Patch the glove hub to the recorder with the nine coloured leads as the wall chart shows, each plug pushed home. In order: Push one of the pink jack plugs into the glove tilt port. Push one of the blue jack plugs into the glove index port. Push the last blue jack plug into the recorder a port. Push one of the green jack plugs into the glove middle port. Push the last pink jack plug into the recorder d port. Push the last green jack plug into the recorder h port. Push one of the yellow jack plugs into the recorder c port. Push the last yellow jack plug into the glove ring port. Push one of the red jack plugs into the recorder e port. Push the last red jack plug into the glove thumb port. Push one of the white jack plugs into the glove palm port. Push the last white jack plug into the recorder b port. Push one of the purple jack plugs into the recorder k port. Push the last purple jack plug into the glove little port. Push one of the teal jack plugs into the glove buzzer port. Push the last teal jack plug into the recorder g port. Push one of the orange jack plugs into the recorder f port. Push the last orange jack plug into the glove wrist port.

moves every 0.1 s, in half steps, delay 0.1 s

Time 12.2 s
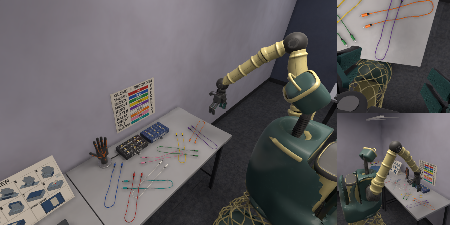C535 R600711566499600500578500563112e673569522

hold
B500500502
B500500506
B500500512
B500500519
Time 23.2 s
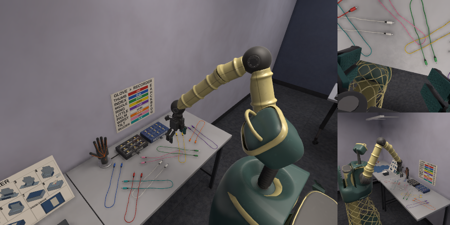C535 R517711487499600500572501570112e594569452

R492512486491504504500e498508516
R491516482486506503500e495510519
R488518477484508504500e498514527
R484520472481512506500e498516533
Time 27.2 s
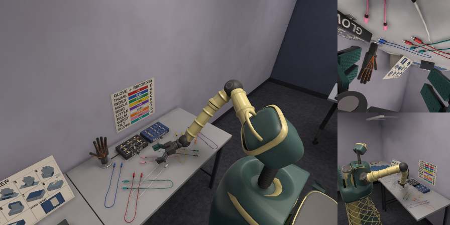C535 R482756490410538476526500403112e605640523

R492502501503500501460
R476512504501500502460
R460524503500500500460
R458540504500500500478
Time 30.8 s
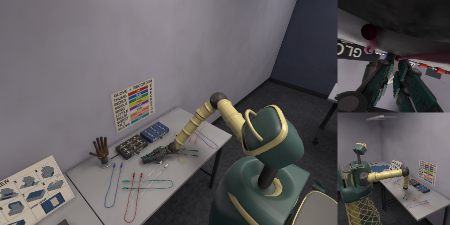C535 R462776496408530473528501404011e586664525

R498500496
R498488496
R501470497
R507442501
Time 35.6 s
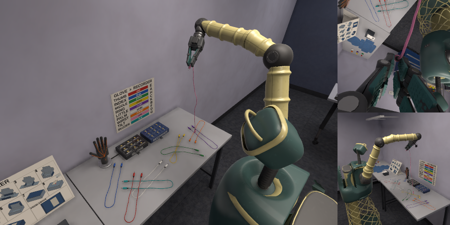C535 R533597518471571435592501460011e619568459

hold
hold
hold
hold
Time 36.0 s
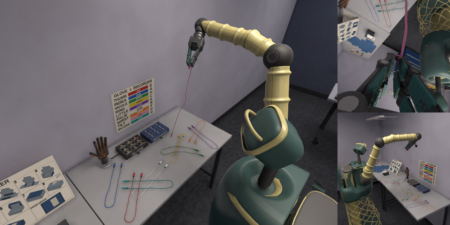C535 R533597518471571435592501460011e619568459

hold
hold
hold
hold
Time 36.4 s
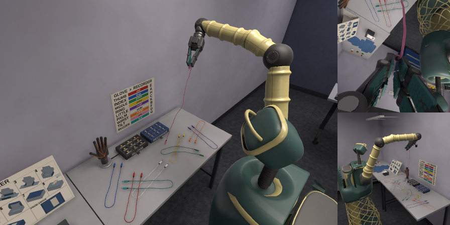C535 R533597518471571435592501460011e619568459

hold
hold
hold
hold
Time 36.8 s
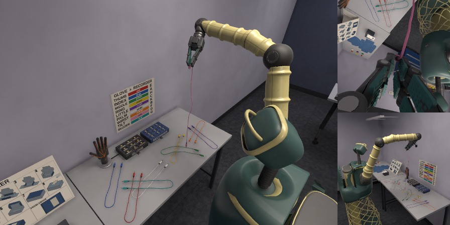C535 R533597518471571435592501460011e619568459

hold
hold
hold
hold
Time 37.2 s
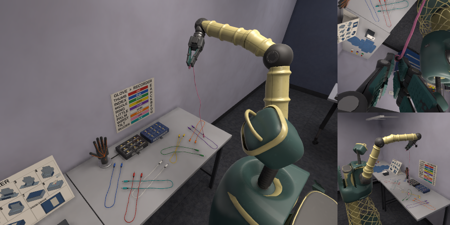C535 R533597518471571435592501460011e619568459

hold
hold
hold
hold
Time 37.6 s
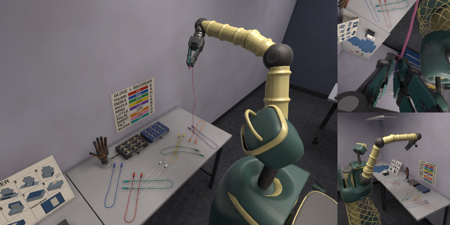C535 R533597518471571435592501460011e619568459

hold
hold
hold
hold
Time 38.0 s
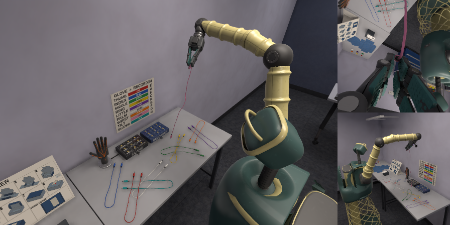C535 R533597518471571435592501460011e619568459

hold
hold
hold
hold
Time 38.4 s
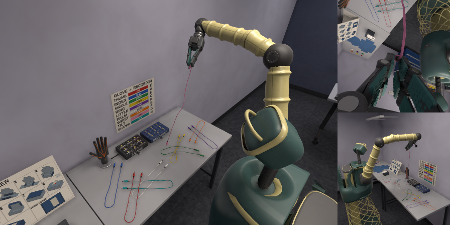C535 R533597518471571435592501460011e619568459

hold
hold
hold
hold
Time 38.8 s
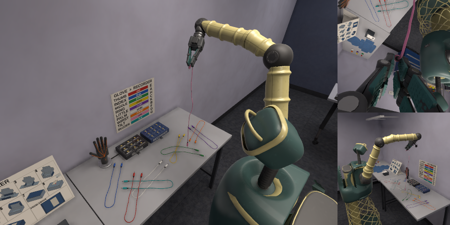C535 R533597518471571435592501460011e619568459

hold
hold
hold
hold
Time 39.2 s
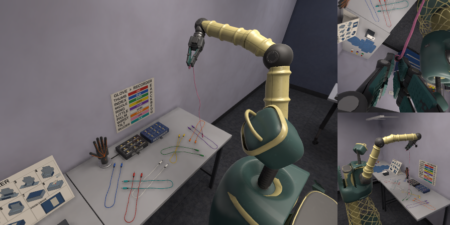C535 R533597518471571435592501460011e619568459

hold
hold
hold
R504516500504496498500
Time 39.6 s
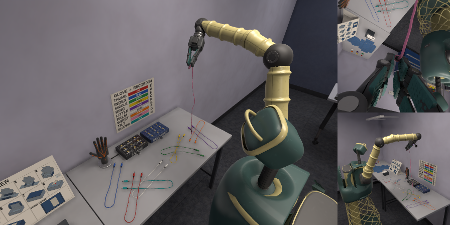C535 R534597518472571435592501460011e619568459

R504534505506490498500
R481550506511482495500
R453560506515474494500
R425558503518470492500
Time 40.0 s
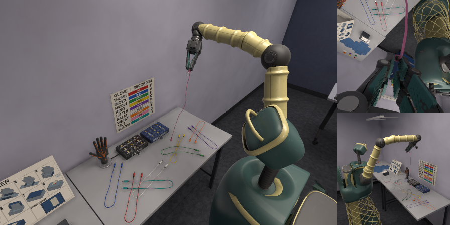C535 R530607520482576438596501473011e613569461

R411548500519468494500
R410544496520468496500
R410544498520470501500
R409546499520470501500
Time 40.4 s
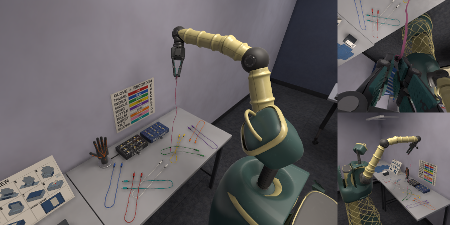C535 R510617520498585447600500497011e593575464

R409546499520470501500
R412552497520468502500
R421560498521468504500
R433570500520470507500
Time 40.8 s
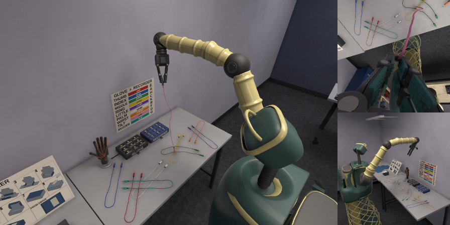C535 R491629519509592462598500522011e576581463

R443582498518470508500
R454590499518470508500
R459594500521468509500
R463594500520468511500
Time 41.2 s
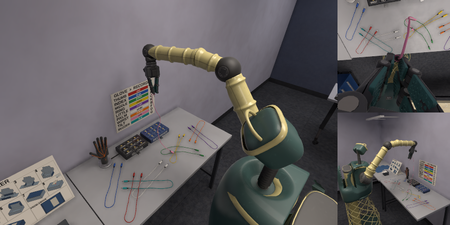C535 R478652519511597479588500547011e568584461

R466596501518470512500
R467596503518470512500
R467598503516468513500
R465598504517468515500
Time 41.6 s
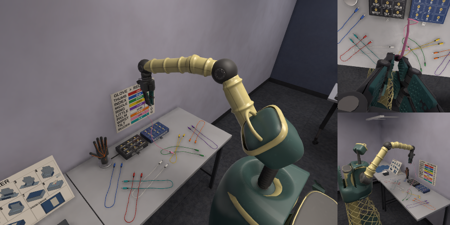C535 R471671520507599492576500565011e564586461

R465596504515470515500
R467596503513470516500
R466598506514468518500
R466598507512468519500
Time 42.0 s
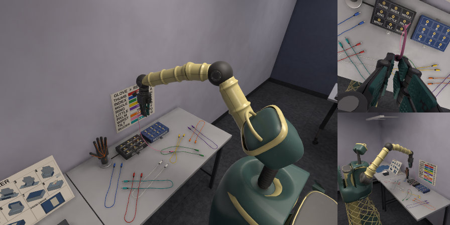C535 R461695521495600504555500583011e561591464

R466598506510470520500
R464596508510470520500
R464598508510468520500
R464598508508470518500
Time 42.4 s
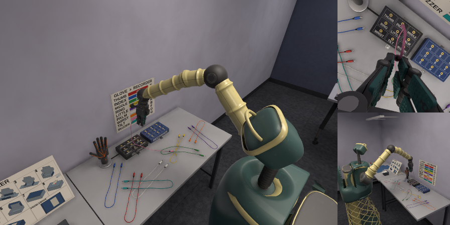C535 R454714522482598507537500593011e558599472

R464600508505474517500
R464598506503482514500
R465598504502490510500
R477592501500496506500
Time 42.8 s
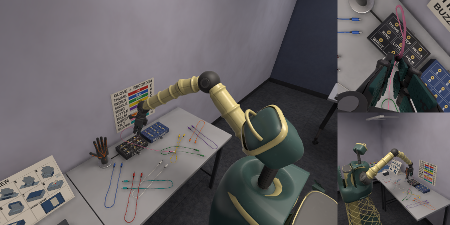C535 R445739524472596506522500598011e552613482

R489584500
R499570503501500502500
R503554501
R502536499
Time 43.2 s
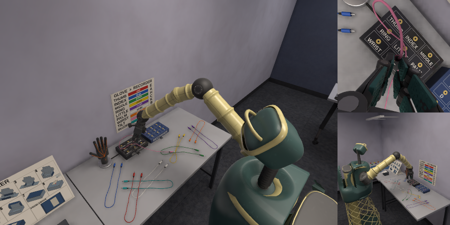C535 R444753524471595506521500598011e547623485

R501522497
R500508500
hold
hold
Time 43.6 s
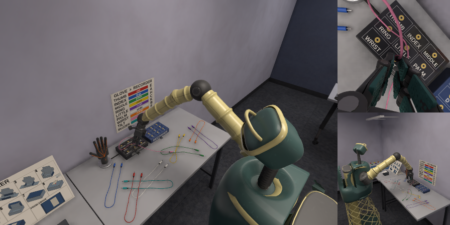C535 R444755524471595506521500598011e546624485

hold
hold
hold
R502498499
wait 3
R501512502
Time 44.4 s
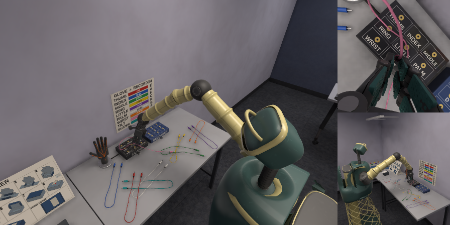C535 R444755524471595506521500598011e547624485

R503522503
R504528505
R506526504
R504516500
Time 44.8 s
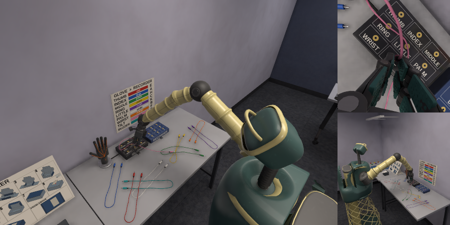C535 R445760525471595506521500598011e546627487

hold
hold
R500502500
R498508501
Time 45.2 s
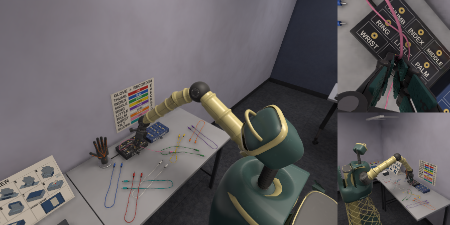C535 R445761525471595506521500598011e545628487

R498510501
R500510500
R500510500
R500510500
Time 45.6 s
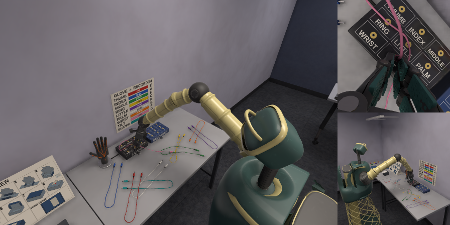C535 R445763525471595506521500598011e545630487

R500508500
R501506497
hold
hold
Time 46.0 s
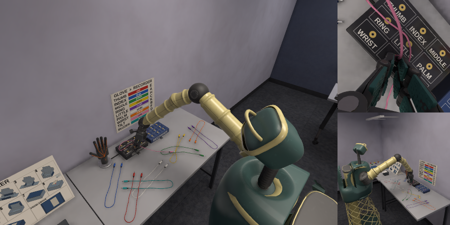C535 R445765525470595507522500598011e544630487

R502500499
R501496497
hold
R501498497
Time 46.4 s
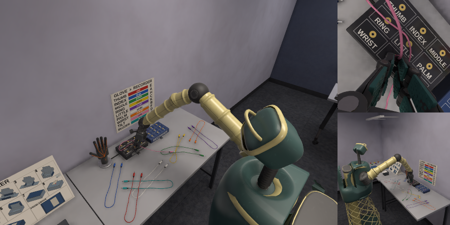C535 R445764525470595507522500598011e544630487

R501504497
R501506497
R501506497
hold
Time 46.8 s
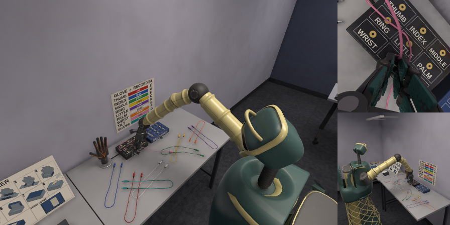C535 R445765525470595507522500598011e544630487

hold
R501500497
R502496499
hold
R503498501
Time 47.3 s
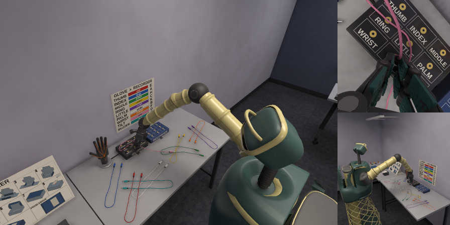C535 R445765525471595506522500598011e545630487

R503502501
R501506502
R503506501
hold
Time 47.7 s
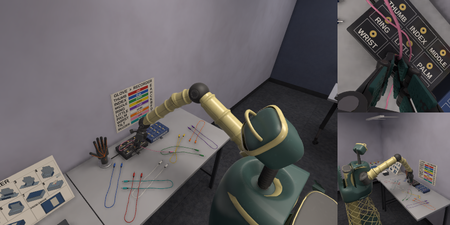C535 R446765525470595506521501598011e545630488

hold
hold
R501496502
R503494501
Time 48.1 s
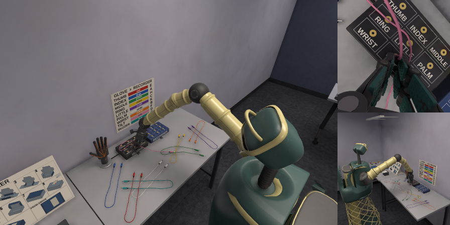C535 R446765525470595506521501598011e545630488

R502494499
hold
R501498497
R499502498
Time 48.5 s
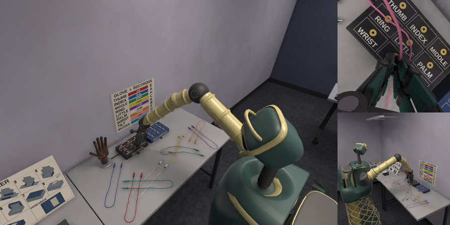C535 R446765525471595506521500598011e545630488

R499504498
hold
hold
hold
R499496498
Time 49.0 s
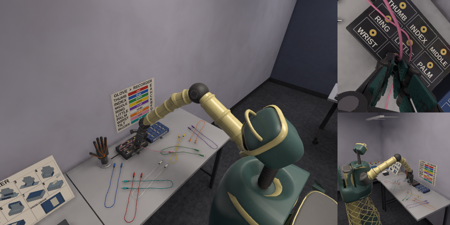C535 R446765525470595507522500598011e545630487

R499494498
R497494497
hold
R497500497
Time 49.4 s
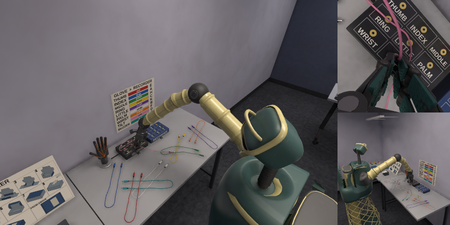C535 R446765525471596507522500598011e544630487

R497504497
R499506498
hold
hold
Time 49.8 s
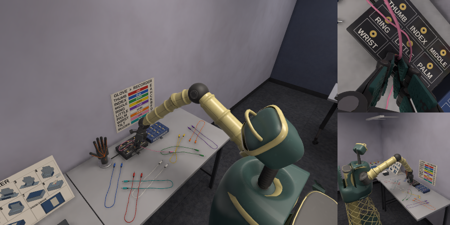C535 R445765525470595507522500598011e544630487

hold
R500502500
R501502502
R501504502
R501506502
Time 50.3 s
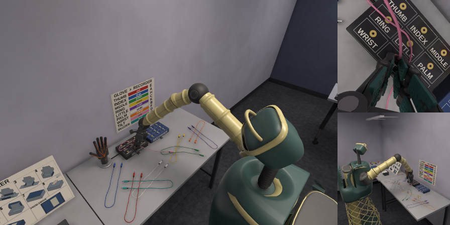C535 R445765525470595506521500598011e544630488

R503506501
hold
hold
R501508502
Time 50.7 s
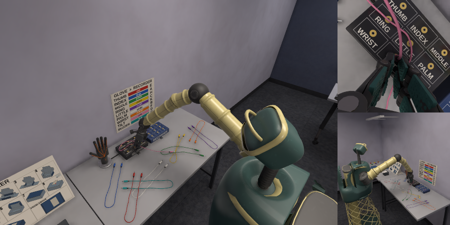C535 R446766525470595506521500598011e545630488

R502512499
R502518499
R502522499
R500522500
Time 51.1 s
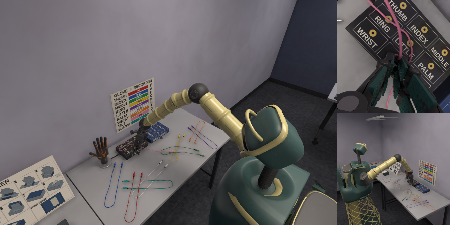C535 R446767525469595507522500598011e544631488

R500518500
hold
hold
R502510499
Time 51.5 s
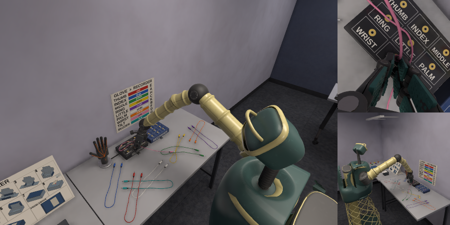C535 R445767525469595507522500598011e544631488

R502502499
hold
hold
R500502500499500498514
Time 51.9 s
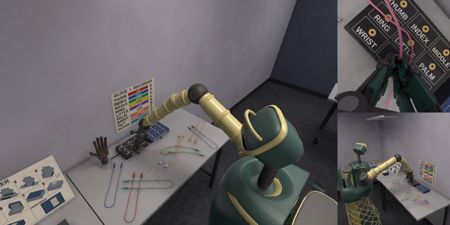C535 R445767525470595507522500598011e544631488

R500502500499500498508
hold
hold
R500496500499500492500
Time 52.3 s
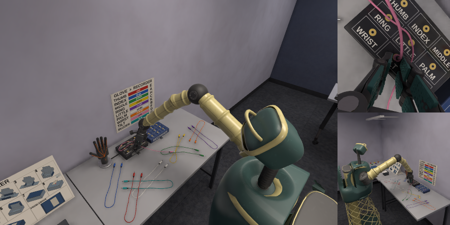C535 R445767525471595506522500598019e544631488

R498488501495500478500
R494480502494500470500
R494478500493500466500
R495482498493500473500
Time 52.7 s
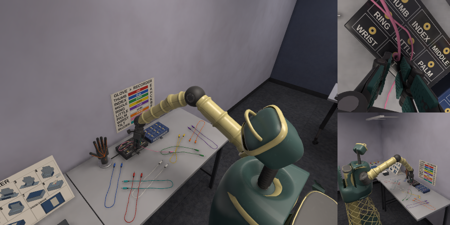C535 R445764525491600502522500598019e537635483

hold
hold
hold
R500498500500500500481
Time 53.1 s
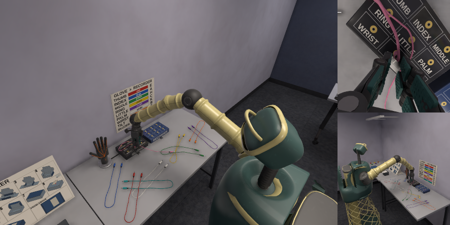C535 R445763525496600501522500598019e536637482

hold
R500500500
hold
hold
hold
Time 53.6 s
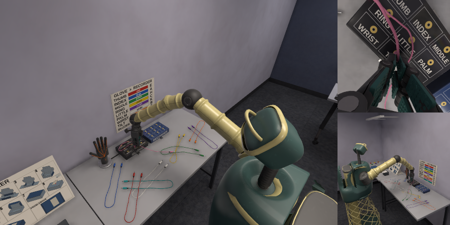C535 R445762525496600500522500598006e536637482

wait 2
R500508500
R500514500e499512507
R499520498e499514507
R502524499
R502524499
